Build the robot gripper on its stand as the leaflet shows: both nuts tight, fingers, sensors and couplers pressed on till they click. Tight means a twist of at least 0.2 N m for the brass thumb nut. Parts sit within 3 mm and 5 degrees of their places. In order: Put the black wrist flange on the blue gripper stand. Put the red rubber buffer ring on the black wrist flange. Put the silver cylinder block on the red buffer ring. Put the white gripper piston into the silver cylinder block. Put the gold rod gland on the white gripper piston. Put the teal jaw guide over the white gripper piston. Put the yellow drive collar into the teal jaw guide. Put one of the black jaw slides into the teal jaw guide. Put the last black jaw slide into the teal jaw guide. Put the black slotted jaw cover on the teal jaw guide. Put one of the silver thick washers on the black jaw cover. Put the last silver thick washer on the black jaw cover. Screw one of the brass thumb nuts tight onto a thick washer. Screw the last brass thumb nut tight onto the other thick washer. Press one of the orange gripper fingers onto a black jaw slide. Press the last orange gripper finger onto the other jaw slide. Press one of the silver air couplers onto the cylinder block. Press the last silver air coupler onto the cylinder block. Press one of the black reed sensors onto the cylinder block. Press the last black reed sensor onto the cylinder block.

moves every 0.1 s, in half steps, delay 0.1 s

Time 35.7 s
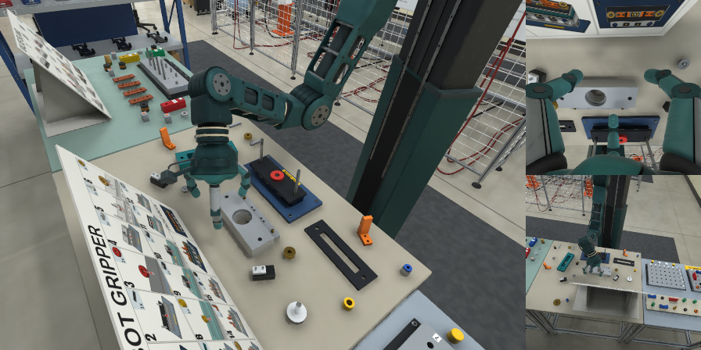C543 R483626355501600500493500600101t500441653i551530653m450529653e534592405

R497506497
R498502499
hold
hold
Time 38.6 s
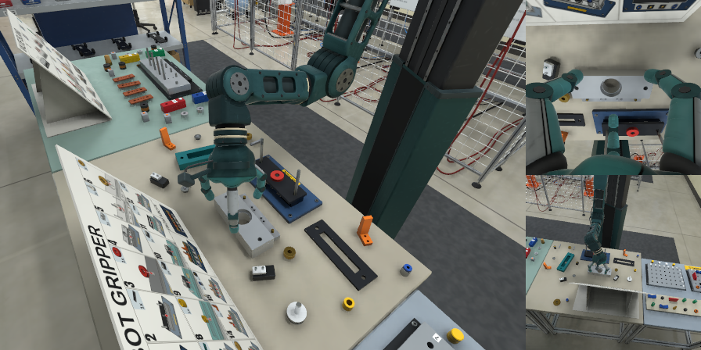C543 R494624352501600500493500600101t500441653i551530653m450529653e545572409

R504516500
R502506501
hold
hold
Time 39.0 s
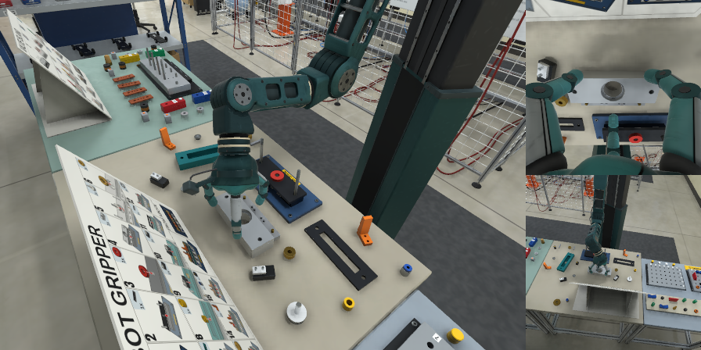C543 R494627352501600500493500600101t500441653i551530653m450529653e546573409

hold
hold
R501516498
R503532499499502502500
R503534499
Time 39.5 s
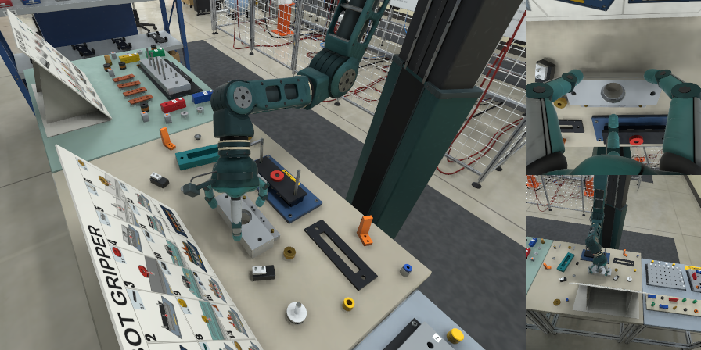C543 R494630352500600500494500600101t500441653i551530653m450529653e546573409

R502526501
R500514500
hold
hold
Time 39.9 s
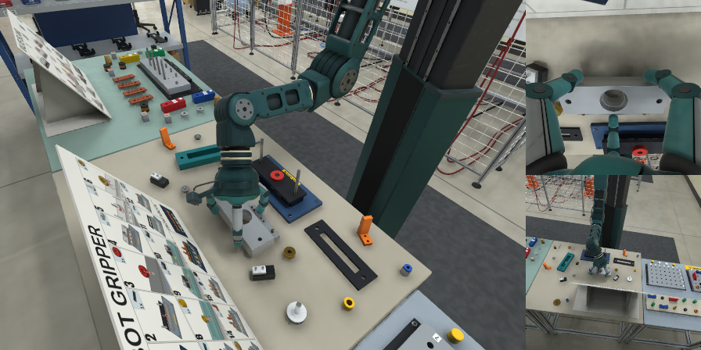C543 R494634352500600500494500600101t500441653i551530653m450529653e546573409

hold
R500500500500498500500t500506500i496497500m505497500
Rt500512500i491495500m510494500
Rt500512500i490494500m510494500
R500500500500502500500t500510497i490494498m510494496
